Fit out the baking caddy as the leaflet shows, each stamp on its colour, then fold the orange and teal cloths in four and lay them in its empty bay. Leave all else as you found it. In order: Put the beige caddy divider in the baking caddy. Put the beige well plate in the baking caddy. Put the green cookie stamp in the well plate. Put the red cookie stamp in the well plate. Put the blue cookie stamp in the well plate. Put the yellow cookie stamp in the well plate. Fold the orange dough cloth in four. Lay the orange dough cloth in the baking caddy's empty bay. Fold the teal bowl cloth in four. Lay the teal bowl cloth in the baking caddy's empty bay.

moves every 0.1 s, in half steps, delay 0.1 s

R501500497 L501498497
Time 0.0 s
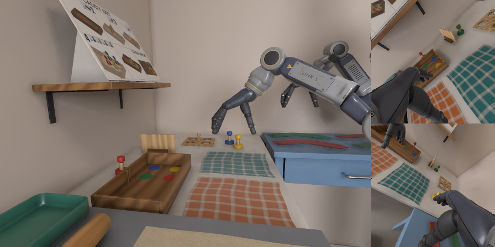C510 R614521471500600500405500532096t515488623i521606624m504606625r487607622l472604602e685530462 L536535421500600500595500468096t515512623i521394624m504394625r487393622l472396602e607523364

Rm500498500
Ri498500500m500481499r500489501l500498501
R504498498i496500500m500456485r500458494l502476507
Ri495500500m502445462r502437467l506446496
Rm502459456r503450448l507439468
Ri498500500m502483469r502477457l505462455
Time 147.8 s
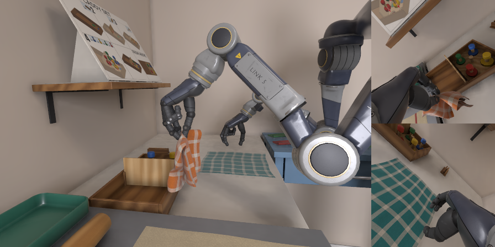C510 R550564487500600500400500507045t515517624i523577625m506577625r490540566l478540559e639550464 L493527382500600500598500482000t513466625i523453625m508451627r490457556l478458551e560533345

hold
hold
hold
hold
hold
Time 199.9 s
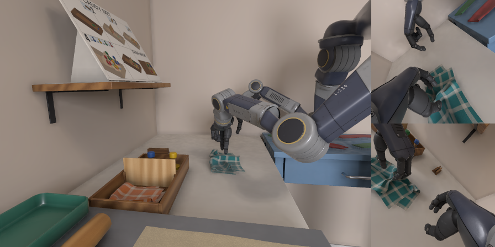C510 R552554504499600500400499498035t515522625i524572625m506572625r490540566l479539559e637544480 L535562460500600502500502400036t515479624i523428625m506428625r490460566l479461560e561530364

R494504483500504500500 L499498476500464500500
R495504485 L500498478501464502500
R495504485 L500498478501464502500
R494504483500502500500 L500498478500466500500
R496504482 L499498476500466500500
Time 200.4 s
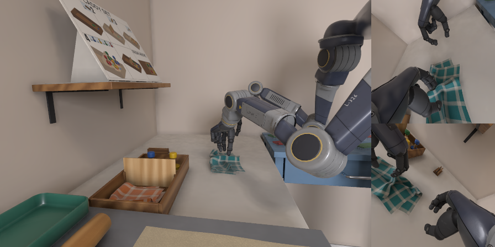C510 R549556500499600499400499501035t515522625i524572625m506572625r490540566l479539559e636545477 L535562454499600502534502406036t515479624i523428625m506428625r490460566l479461560e567536358

R497504484 L499498476500464500500
R495504485501502502500e503500496 L500498478500464500500
R494504483 L500498478498466501500
R495504485500502500500 L500498478498466501500
R494504483500502500500 L500496478500464500500
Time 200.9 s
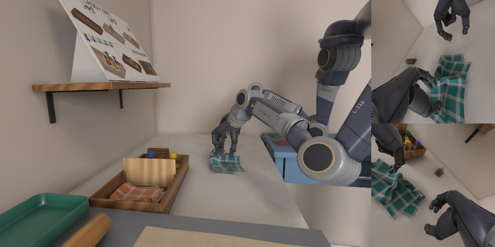C510 R548558496499600500400499502035t515522625i524572625m506572625r490540566l479539559e636546475 L534562448498600502564502423036t515479624i523428625m506428625r490460566l479461560e572540357

R494504483500502500500 L500498478500464500500
R495504485 L498498477500466500500e505502502
R495504485501502502500 L500498478500466500500e502500504
R496504482501504502500 L500498478498464501500
R496504482 L500498478498466501500
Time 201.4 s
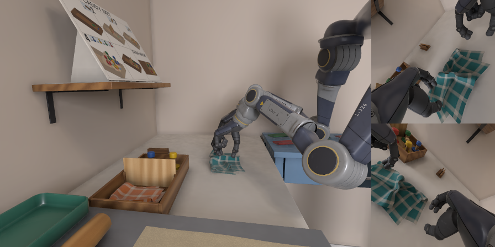C510 R546559492498600500400498505035t515522625i524572625m506572625r490540566l479539559e636547472 L534561442498600501586502449036t515479624i523428625m506428625r490460566l479461560e575541357

R495504485 L499498480500470500500
R495504485500502500500 L501498484500476500500
R494504483 L502498490500486500500
R495504485500502500500 L499498494500494500500
R498502487
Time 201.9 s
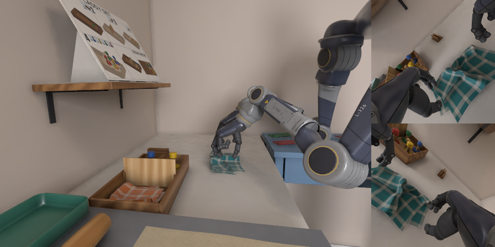C510 R544561489498600500400498506035t515522625i524572625m506572625r490540566l479539559e635548470 L533561439498600501594502466036t515479624i523428625m506428625r490460566l479461560e576542359

R500500491
R500500496
hold
hold
hold
R499506485501490502500 L507508505500512500500
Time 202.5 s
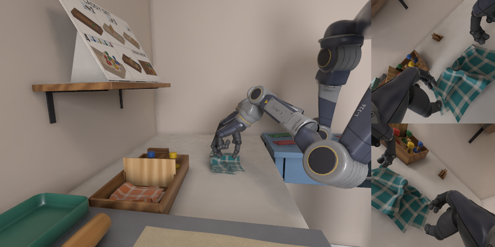C510 R544561488498600500400498506035t515522625i524572625m506572625r490540566l479539559e635548470 L533561439498600501594502466036t515479624i523428625m506428625r490460566l479461560e576542359

R497514470501478502500 L512516512500524500500
R496522460500470500500 L513522514500530500500
R494524456500466500500 L514524515500534500500
R493524459501468502500 L514526515500532500500
R497526466501472502500 L512526512502526499500
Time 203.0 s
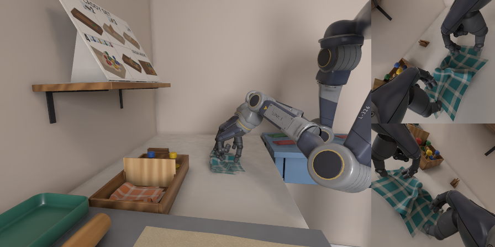C510 R542567478498600500402498480035t515522625i524572625m506572625r490540566l479539559e635549468 L536567443498600500581501441036t515479624i523428625m506428625r490460566l479461560e577543356

R500526478500484500500 L508526507502516499500
R501524493 L504524500
R501518497 L501518497
R503512501500500500500 L500512496
R503506507 L499506494
